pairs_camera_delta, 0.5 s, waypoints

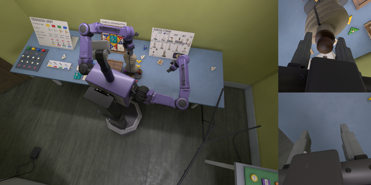R 281 -216 1247, -25 13 96, 64 -72 27, 57. L -80 -342 1159, 0 37 93, -55 -78 31, 45. Base. Camera 1331, -1 -36 -93

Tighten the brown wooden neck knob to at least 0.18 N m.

R: position x=+0 y=+0 z=+0 rotation rx=+0.0 ry=+0.2 rz=+0.4 | L: position x=+1 y=+0 z=+0 rotation rx=-0.2 ry=-25.3 rz=-64.9 | base forward=+0 left=+0 turn_left=+0.0
